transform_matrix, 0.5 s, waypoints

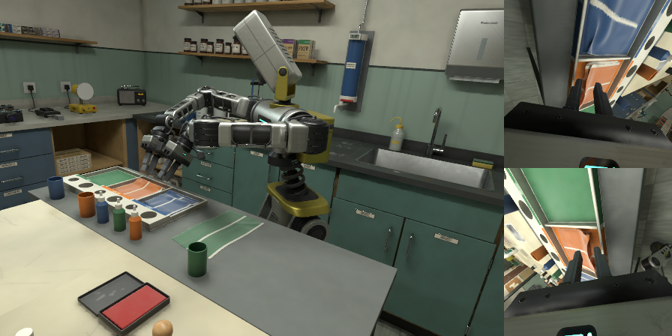R 495 -189 54, 37 48 -80, -66 -47 -59, 23. L 439 -111 55, 57 20 -80, 65 48 58, 22. Base. Camera 531 1008 466, -34 -89 -31, -94 34 7
right matrix: 0.659 -0.657 0.366 0.495 -0.738 -0.473 0.481 -0.189 -0.143 -0.587 -0.797 0.054; gripper: 0.023
left matrix: -0.500 0.654 0.567 0.439 0.854 0.481 0.198 -0.111 -0.143 0.583 -0.799 0.055; gripper: 0.022
base: 0.000 0.000 0.000

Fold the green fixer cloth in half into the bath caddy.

right matrix: 0.640 -0.734 0.227 0.493 -0.751 -0.536 0.386 -0.190 -0.161 -0.418 -0.894 0.089; gripper: 0.030
left matrix: -0.524 0.733 0.434 0.438 0.837 0.537 0.104 -0.113 -0.157 0.417 -0.895 0.089; gripper: 0.030
